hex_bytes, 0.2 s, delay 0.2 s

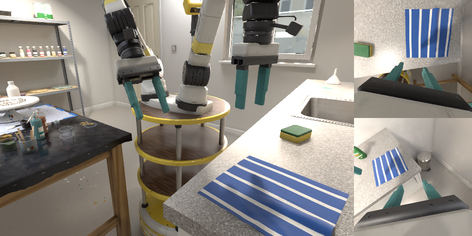R -63 154 501, 34 81 -48, -87 8 -49, 61. L 189 139 522, 0 100 0, -87 0 -49, 61. Camera 1224, 0 33 94, 100 1 0

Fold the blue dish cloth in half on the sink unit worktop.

925762A9485E872713AA28247D79A37FF7FF713AA3
